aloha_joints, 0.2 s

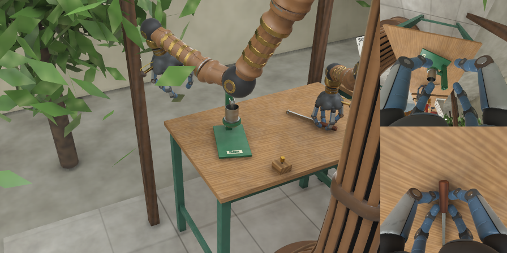R joints -82 15 121 78 -13 -71 -97, 445 -364 798, 0 0 -100, 47 88 0, 35, tips 0 -27 179, 28 1 179, 1 28 179, -27 -1 179. L joints 21 22 -3 87 21 -112 -142, 670 338 1118, 2 -33 -95, 67 71 -23, 80, tips 0 50 179, 50 -1 179, 0 -50 179, -50 0 179. Torso joints 713. Base. Camera -641 1019 1854, 74 -41 -54, -51 -86 -4
[0.358, 0.386, -0.061, 1.520, 0.375, -1.960, -2.472, 0.41, 0.000, 0.050, 0.179, 0.050, -0.001, 0.179, 0.000, -0.050, 0.179, -0.050, 0.000, 0.179, -1.428, 0.258, 2.107, 1.370, -0.232, -1.244, -1.701, 0.18, 0.000, -0.027, 0.179, 0.028, 0.001, 0.179, 0.001, 0.028, 0.179, -0.027, -0.001, 0.179, 0.713, 0.000, 0.000, 0.000]

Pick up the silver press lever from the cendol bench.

[0.358, 0.385, -0.061, 1.521, 0.375, -1.960, -2.472, 0.41, 0.000, 0.049, 0.179, 0.050, -0.001, 0.179, 0.000, -0.050, 0.179, -0.050, 0.001, 0.179, -1.428, 0.257, 2.106, 1.369, -0.233, -1.244, -1.699, 0.09, 0.000, -0.018, 0.174, 0.014, 0.000, 0.172, 0.000, 0.014, 0.172, -0.014, 0.000, 0.172, 0.713, 0.000, 0.000, 0.000]
